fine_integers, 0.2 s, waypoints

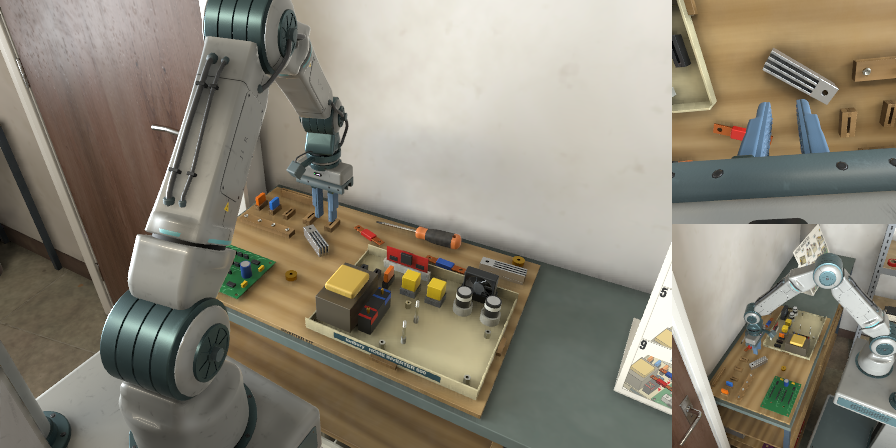R 572 145 95, -1 0 -100, -5 100 0, 23. Base. Camera -158 -390 702, 67 47 -57, 56 -83 -2
57226,14490,9537,842,-31290,67,2275,0,0,0

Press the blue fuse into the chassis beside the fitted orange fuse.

58599,19908,9561,772,-31360,20,2275,-4,0,1
